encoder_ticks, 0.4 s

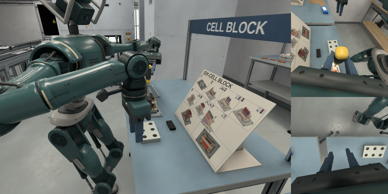R joints 74 82 -63 117 -87 101 7, 364 -382 187, 0 0 -100, -47 88 0, 40. L joints 85 53 -76 118 -57 58 -41, 372 47 256, -11 -78 -62, -99 14 0, 33. Torso joints 430. Base. Camera 425 -765 484, -8 91 -42, 100 8 -1
2885,2982,1336,3381,1059,3197,2127,40,3016,2656,1178,3390,1403,2703,1585,33,430,0,0,2048

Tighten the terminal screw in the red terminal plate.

2887,2981,1337,3380,1060,3199,2126,40,3023,2667,1154,3399,1400,2681,1582,0,429,0,0,2048
